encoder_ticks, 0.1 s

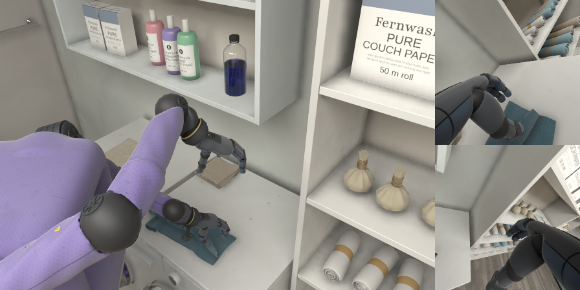R joints 119 -1 -91 76 -99 87 -103, 490 73 510, 0 0 -100, 100 0 0, 83, tips 17 -11 104, 26 92 107, 7 92 107. L joints 15 30 -40 109 -8 -77 63, 456 226 87, 13 5 -99, -95 -29 -14, 51, tips 17 -7 106, 26 -73 107, 7 -73 107. Torso joints 498. Camera 478 -628 1062, 1 82 -57, 100 -4 -5
3406,2035,1017,2914,923,3042,881,83,17,-11,104,26,92,107,7,92,107,2216,2387,1590,3284,1952,1174,2763,51,17,-7,106,26,-73,107,7,-73,107,498

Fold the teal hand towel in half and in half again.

3406,2035,1017,2914,923,3042,881,83,17,-11,104,26,92,107,7,92,107,2228,2448,1588,3284,2048,1260,2692,51,17,-6,106,26,-74,107,7,-74,107,498
